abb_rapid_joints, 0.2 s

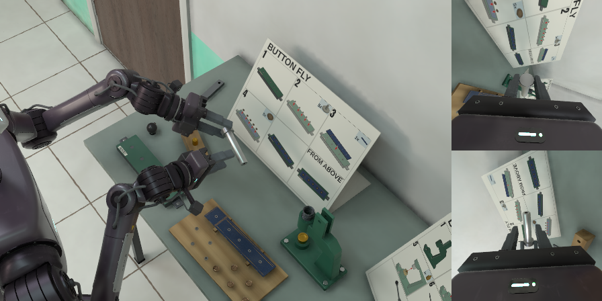R joints 10 -3 -46 115 52 -49 -101, 560 13 217, 92 16 -36, -38 17 -91, 36. L joints 20 28 -11 112 -52 -34 -31, 605 100 215, 73 -53 -43, 39 -18 90, 31. Torso joints 712. Base. Camera 165 -725 1388, 28 52 -80, 88 -47 0
T_ROB_R: MoveAbsJ [9.7,-3.0,-46.0,115.3,52.2,-49.1,-101.0], vmax, fine, tool0;
T_ROB_R: g_MoveTo 36.1;
T_ROB_L: MoveAbsJ [20.4,28.2,-11.3,111.6,-51.7,-33.8,-31.0], vmax, fine, tool0;
T_ROB_L: g_MoveTo 30.9;
Set_torso [712.3];
Set_base [0.0,0.0,0.0];

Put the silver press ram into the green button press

T_ROB_R: MoveAbsJ [9.7,-3.0,-45.9,115.4,52.2,-49.3,-101.1], vmax, fine, tool0;
T_ROB_L: MoveAbsJ [20.2,28.2,-11.2,111.7,-51.6,-33.6,-31.0], vmax, fine, tool0;
T_ROB_L: g_MoveTo 0.3;
